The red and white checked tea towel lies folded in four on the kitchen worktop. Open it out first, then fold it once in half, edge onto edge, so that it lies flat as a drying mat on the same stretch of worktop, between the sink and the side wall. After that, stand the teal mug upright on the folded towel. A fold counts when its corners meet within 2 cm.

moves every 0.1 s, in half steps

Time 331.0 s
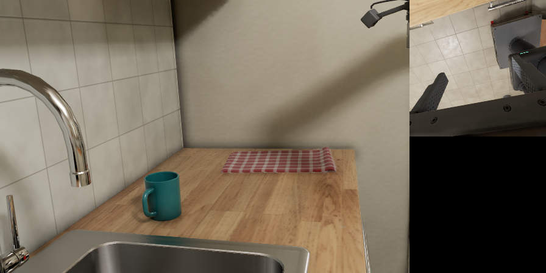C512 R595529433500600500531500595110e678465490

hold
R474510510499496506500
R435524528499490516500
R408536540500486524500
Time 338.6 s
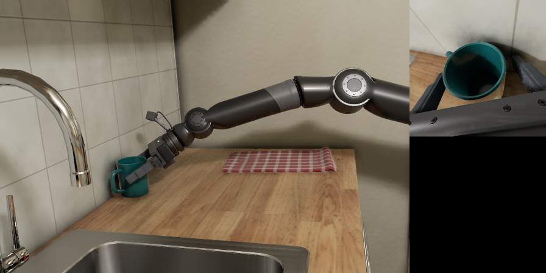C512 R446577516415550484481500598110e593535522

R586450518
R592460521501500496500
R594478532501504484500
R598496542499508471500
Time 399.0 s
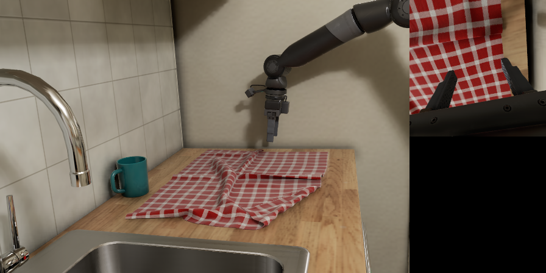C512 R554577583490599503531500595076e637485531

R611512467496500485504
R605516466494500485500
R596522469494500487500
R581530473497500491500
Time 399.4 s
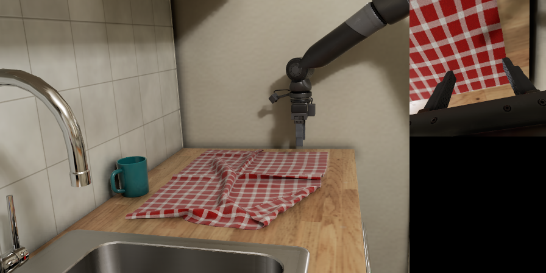C512 R575581576499600500531500595080e647477525

R568536479
R553540484
R540540488
R524536492
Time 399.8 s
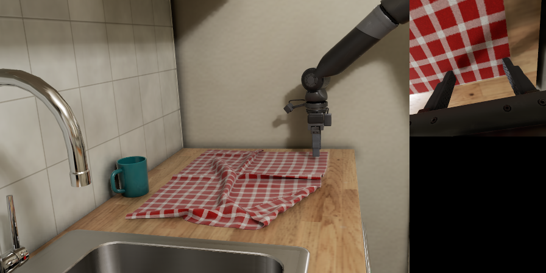C512 R585589573500600500531500595080e652475523

R511530496
hold
R502508500
hold
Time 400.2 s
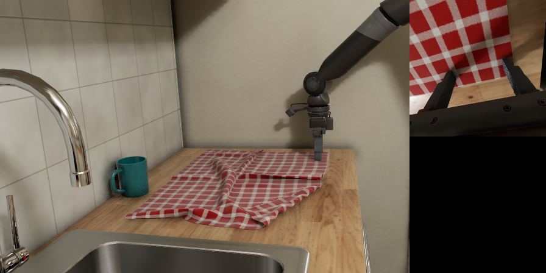C512 R586592573500600500531500595080e651475524

hold
hold
hold
hold
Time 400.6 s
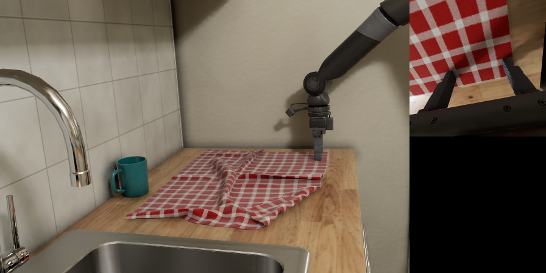C512 R586592573500600500531500595080e651475524

hold
hold
hold
hold
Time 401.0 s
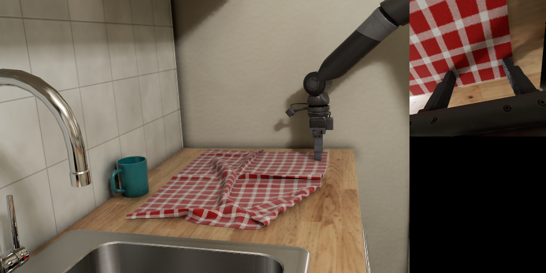C512 R586592573500600500531500595080e651475524

hold
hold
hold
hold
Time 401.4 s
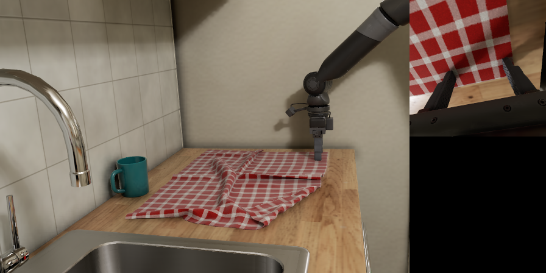C512 R586592573500600500531500595080e651475524

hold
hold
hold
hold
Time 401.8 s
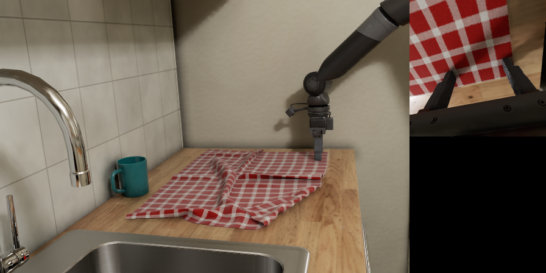C512 R586592573500600500531500595080e651475524

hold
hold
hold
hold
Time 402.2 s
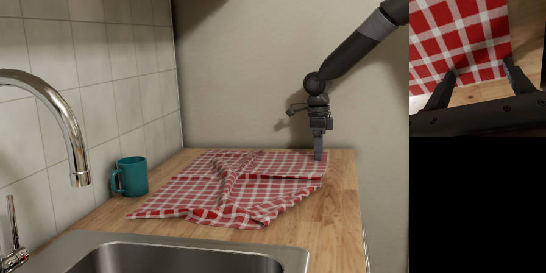C512 R586592573500600500531500595080e651475524

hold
R516508501
R532506501
R542506503
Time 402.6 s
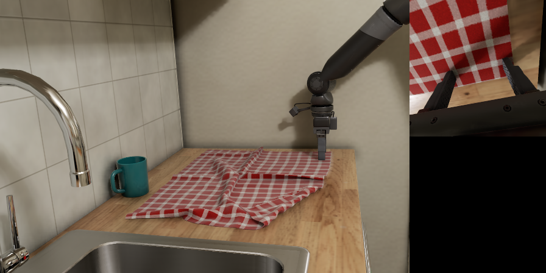C512 R590592573500600500531500595080e653474523

R542506501
R542506501
R538506502
R524506502
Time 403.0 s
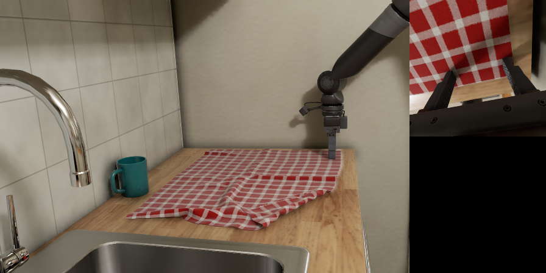C512 R598592574499600500531500595080e658472522

R510506500
hold
hold
R492474487500500498492
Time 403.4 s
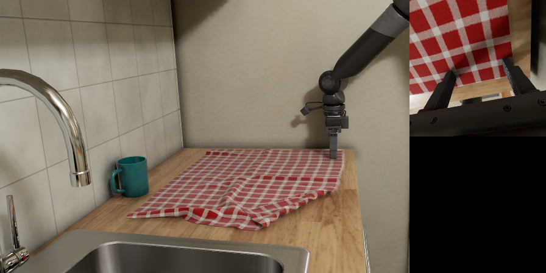C512 R598592573499600500531500595080e658472521

R481446469500502498500
R462440447500510500500
R450458431500518500500
R440468417500524500490
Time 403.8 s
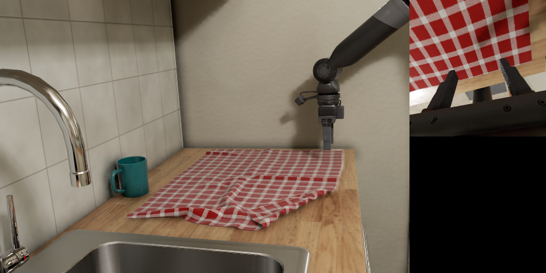C512 R590581561500600501539499592069e661470515

R437472413498526500493
R437474411498524502500
R437476411500524500497
R437474411500524500500
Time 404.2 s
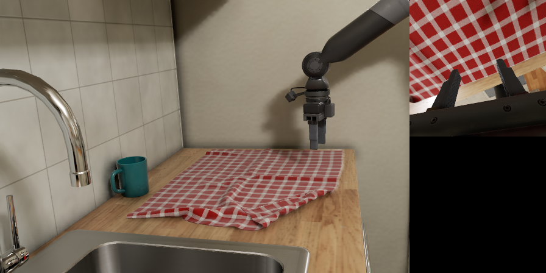C512 R579576545500600500554500584062e659470510

R437476411500524500497
R437480411500524502500
R436484411498524502496
R435492412498526500500
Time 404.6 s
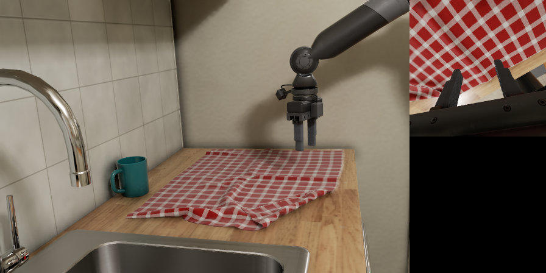C512 R564572524500600500570500572055e654471506

R436502411500526500496
R434510410500526500500
R434512410500526500495
R433514412500526502500
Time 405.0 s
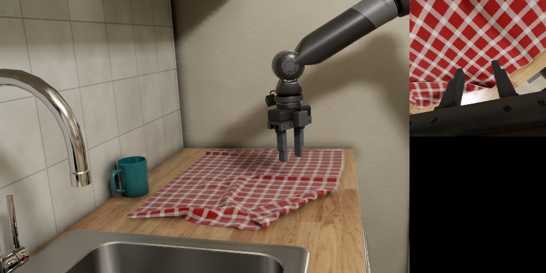C512 R550574505501600500582499557046e643476502

R433512412500526502496
R433512412498528502500
R435514412498526500500
R438518419500522500500
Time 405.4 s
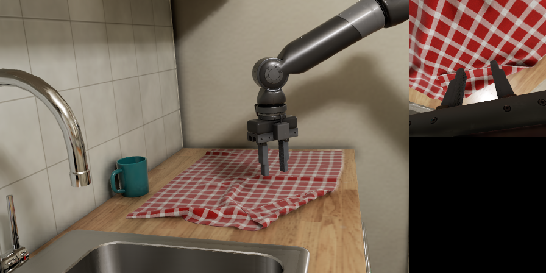C512 R536577487501600500591500540042e631483495

R443526426500516500500
R450532433500508502500
R456534444500502502497
R473522467
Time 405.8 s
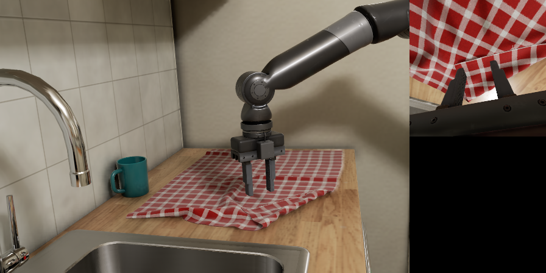C512 R526583474500600500594500535042e620491488

R490510488
hold
hold
hold
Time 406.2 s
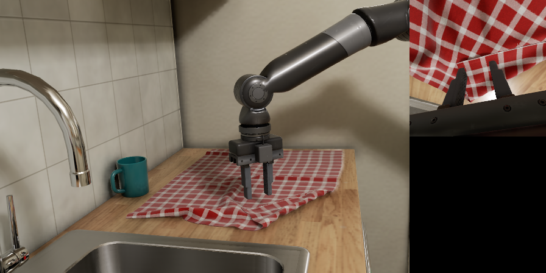C512 R525584473500600500594500535039e619493487

hold
hold
R504520499
R507542497
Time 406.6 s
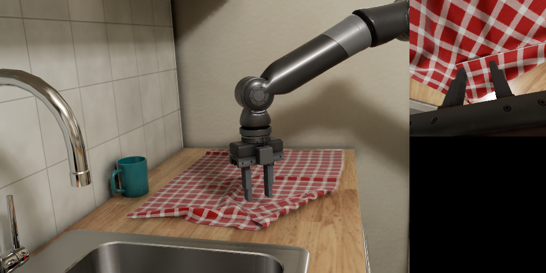C512 R526586473500600500593500536039e619493487

R505542497
R500526500
R500512500
hold
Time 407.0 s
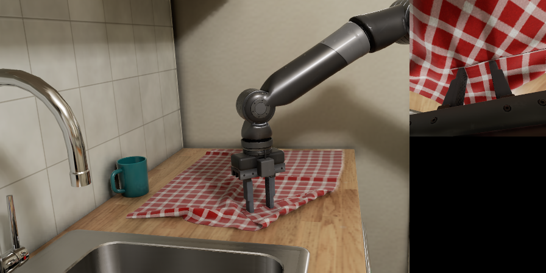C512 R526591473500600500593500535039e617494487

hold
R502500500
hold
R500500500
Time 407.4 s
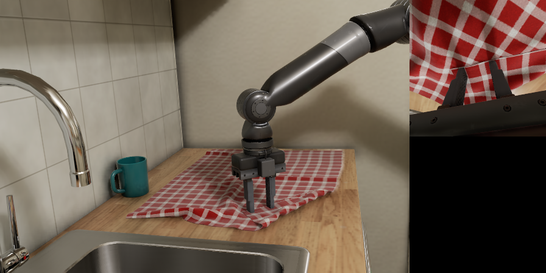C512 R526591473500600500593500536039e617494487

R500500500500500500490
hold
R500500500
hold
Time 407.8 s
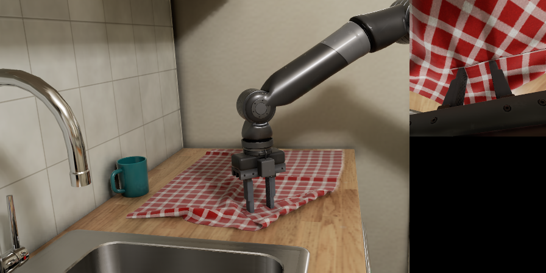C512 R526591473500600500593500536037e617494487

hold
hold
R500500500500500500490
hold
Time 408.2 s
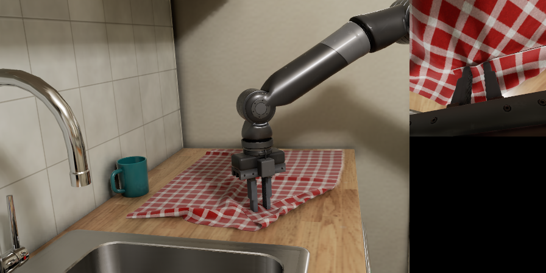C512 R526591473500600500593500535020e617494487

hold
hold
R500500500500500500490
hold
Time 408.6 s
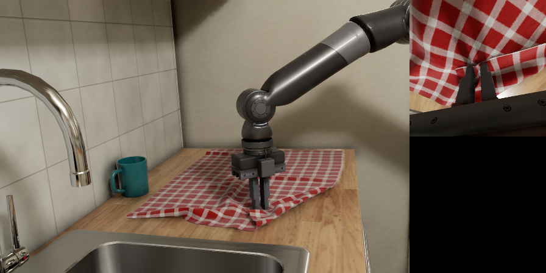C512 R526591473500600500593500535010e617494487

hold
hold
R500500500500500500495
R500500500500500500495
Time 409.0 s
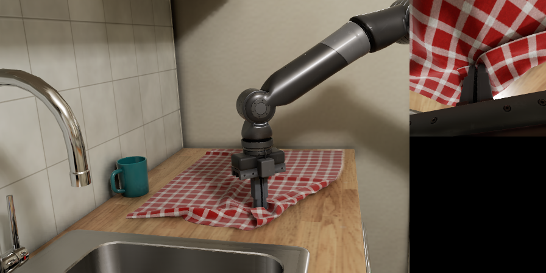C512 R526591473500600500593500535003e617494487

hold
hold
hold
hold
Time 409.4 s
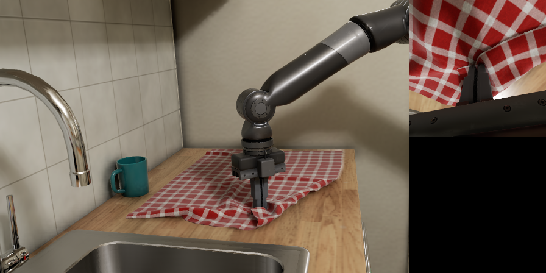C512 R526591473500600500593500535003e617494487

hold
hold
hold
hold
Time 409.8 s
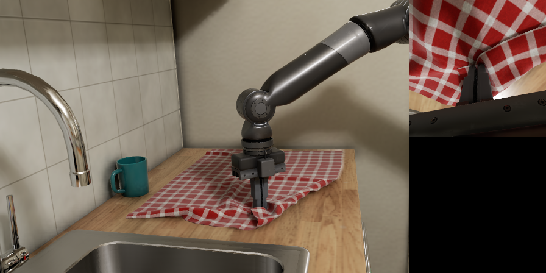C512 R526591473500600500593500535003e617494487

hold
hold
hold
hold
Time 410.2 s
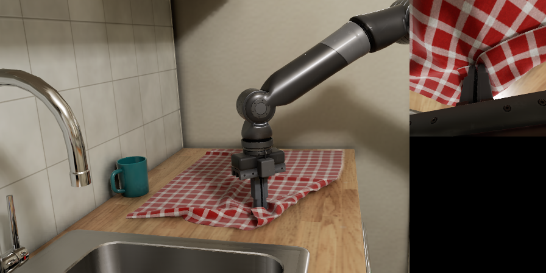C512 R526591473500600500593500535003e617494487

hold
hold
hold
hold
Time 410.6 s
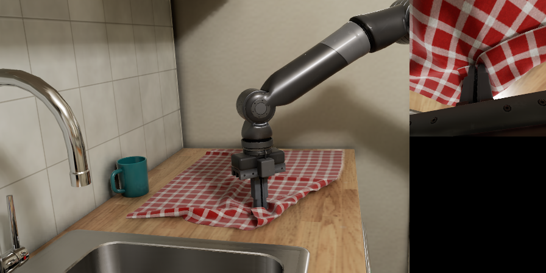C512 R526591473500600500593500535003e617494487

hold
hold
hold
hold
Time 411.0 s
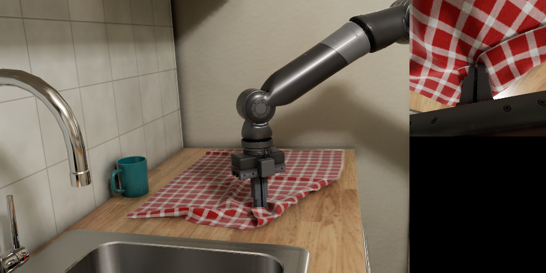C512 R526591473500600500593500535003e617494487

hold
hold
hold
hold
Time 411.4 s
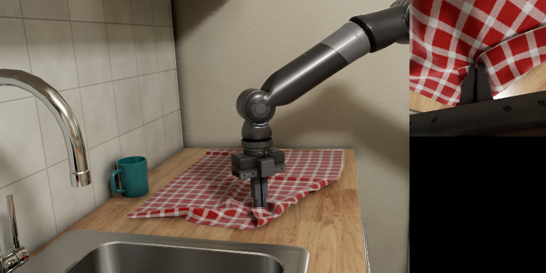C512 R526591473500600500593500535003e617494487

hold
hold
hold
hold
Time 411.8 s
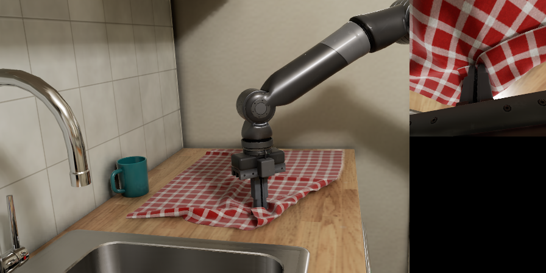C512 R526591473500600500593500535003e617494487

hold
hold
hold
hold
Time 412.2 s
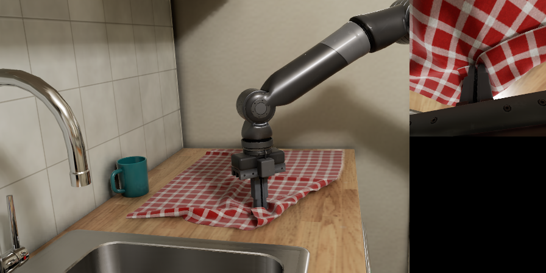C512 R526591473500600500593500535003e617494487

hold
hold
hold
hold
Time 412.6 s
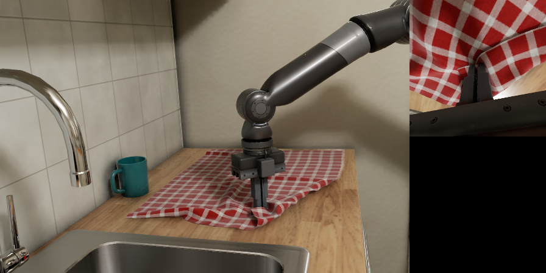C512 R526591473500600500593500535003e617494487

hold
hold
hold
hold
